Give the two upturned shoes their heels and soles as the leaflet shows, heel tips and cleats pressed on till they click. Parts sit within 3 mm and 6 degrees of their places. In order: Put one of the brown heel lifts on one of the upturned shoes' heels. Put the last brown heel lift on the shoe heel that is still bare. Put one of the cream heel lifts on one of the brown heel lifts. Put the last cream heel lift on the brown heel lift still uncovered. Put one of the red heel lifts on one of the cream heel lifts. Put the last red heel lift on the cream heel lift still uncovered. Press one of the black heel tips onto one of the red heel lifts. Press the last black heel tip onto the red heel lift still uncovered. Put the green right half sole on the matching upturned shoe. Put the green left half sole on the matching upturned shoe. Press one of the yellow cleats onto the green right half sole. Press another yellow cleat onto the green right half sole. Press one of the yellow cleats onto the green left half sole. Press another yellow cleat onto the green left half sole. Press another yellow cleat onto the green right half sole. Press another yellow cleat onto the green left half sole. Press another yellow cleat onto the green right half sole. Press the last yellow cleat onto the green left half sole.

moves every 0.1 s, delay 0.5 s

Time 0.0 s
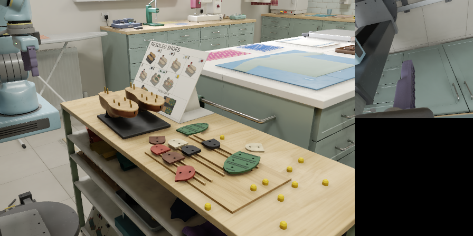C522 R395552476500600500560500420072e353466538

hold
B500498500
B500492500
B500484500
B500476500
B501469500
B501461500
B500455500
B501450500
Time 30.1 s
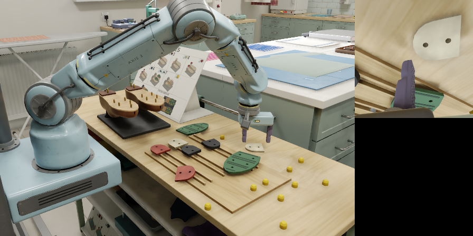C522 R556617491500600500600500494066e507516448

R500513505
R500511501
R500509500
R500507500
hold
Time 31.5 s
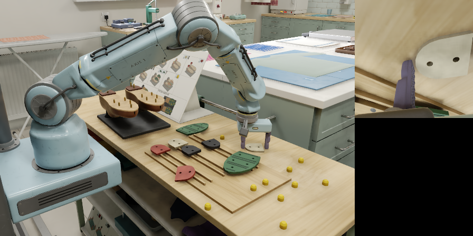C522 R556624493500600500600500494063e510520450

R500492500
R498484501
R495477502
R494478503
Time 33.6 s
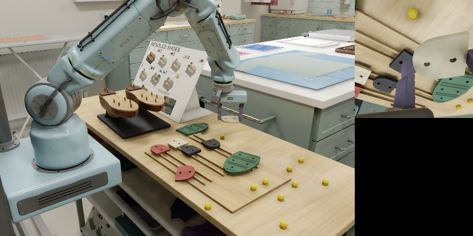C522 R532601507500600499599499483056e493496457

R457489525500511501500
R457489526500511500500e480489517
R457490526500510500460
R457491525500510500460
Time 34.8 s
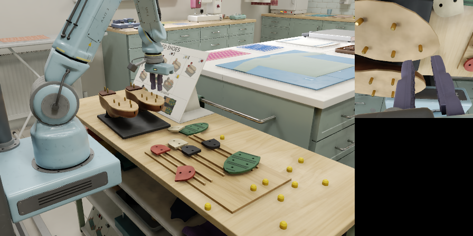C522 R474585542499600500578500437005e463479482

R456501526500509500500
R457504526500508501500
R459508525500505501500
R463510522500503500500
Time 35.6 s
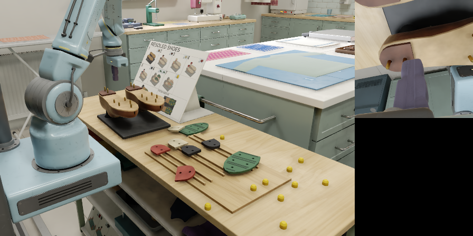C522 R435584565499600499556500417000e448483504

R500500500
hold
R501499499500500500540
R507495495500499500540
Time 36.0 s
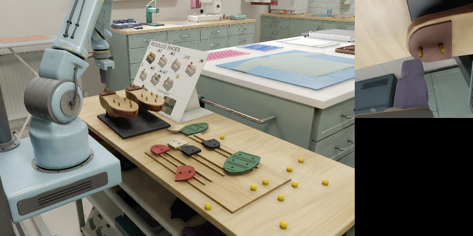C522 R424588571500600499555500416000e444486511

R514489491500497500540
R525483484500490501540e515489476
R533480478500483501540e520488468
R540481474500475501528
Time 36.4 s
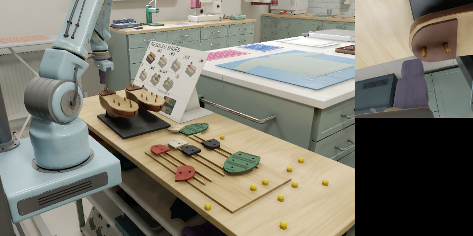C522 R424588571499600499555500416000e444486510

R541483473500469501500
R542486473500467501500
R543490472500467501500
R544494472500467501500
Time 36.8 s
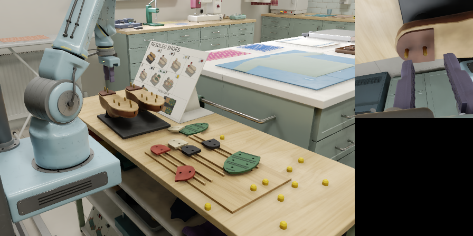C522 R435581564499600499567500425048e450481500

R544498472500466501500e522501470
R544503471500466502500e526504472
R544508471501467502500e527507474
R542516473501467501500e529511477
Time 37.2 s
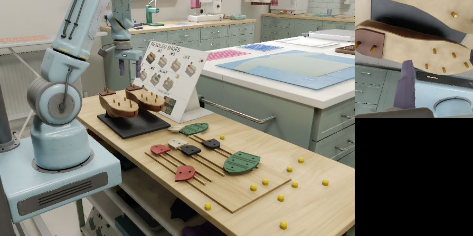C522 R453575552498600499594502466061e458477485

R539523475501466501500
R535529478501467502500
R531535480501468502500
R527541483501468501500
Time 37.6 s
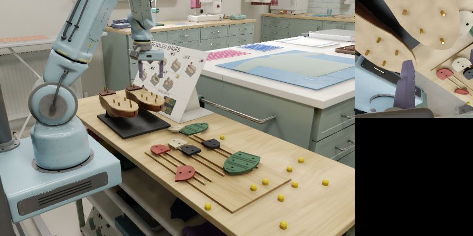C522 R473576539496600499599504516061e468479472

R522545486502469501500
R517546489502476501500
R512543492501485501500e526529504
R507534495500492500500e519523505
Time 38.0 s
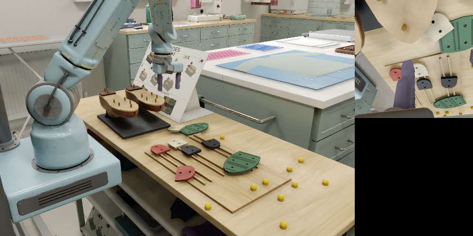C522 R489589529495600498578506562061e483488466

R505523497
R502511499
hold
hold
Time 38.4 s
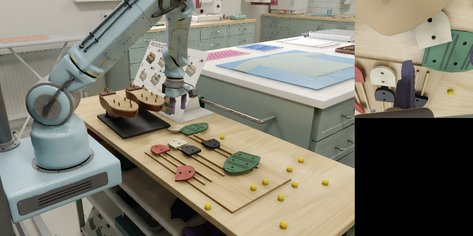C522 R497609524494600498551505586061e497501466

hold
R497504502
R494508503501499500500
R495510502
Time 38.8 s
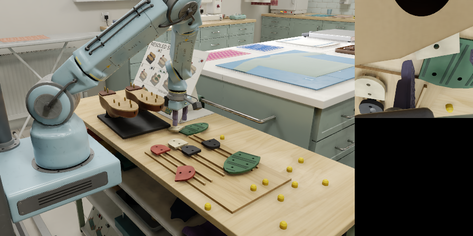C522 R498615523494600497549505587061e500506467

R498510500
R499509500
R500507500
R500504500
hold
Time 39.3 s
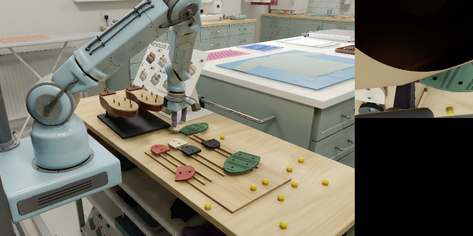C522 R497618524494600498548505588061e501507469

hold
hold
R500500500500500500460
R500500500500500500460
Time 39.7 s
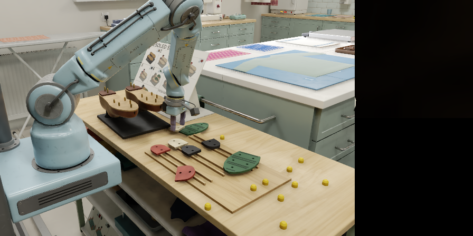C522 R496621524494600498548505588061e502509470

R500500500500500500460
R500500500500500500490
R500500500500500500490
R500500500500500500490
R500498500
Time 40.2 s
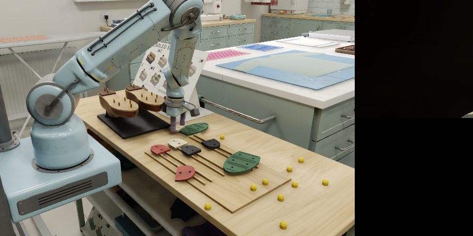C522 R496621524494600498548504588056e502509471

R500494500
R500487500
R501480500
R501478500
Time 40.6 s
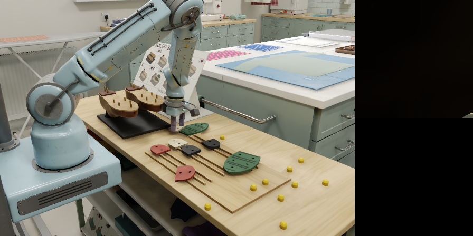C522 R496621524494600498548504588055e502509471

R501481501
R502488501
R501495500
hold
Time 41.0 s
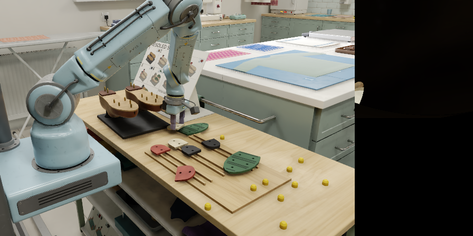C522 R496617524494600498548504588055e499505468

hold
R500500500
R501496502
R504488506
